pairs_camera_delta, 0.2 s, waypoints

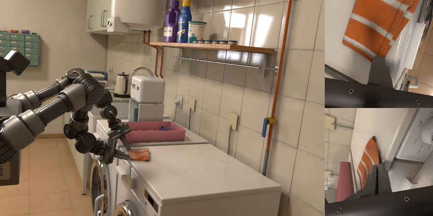R -168 230 1485, 79 37 48, -14 89 -44, 2. L -173 205 1617, 45 88 17, -85 48 -21, 0. Base. Camera 1375, 8 -98 -18

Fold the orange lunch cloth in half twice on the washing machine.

R: position x=+0 y=+0 z=-1 rotation rx=+0.0 ry=+0.0 rz=+0.1 grip=-2 | L: position x=+0 y=+0 z=+0 | base forward=+0 left=+0 turn_left=+0.0
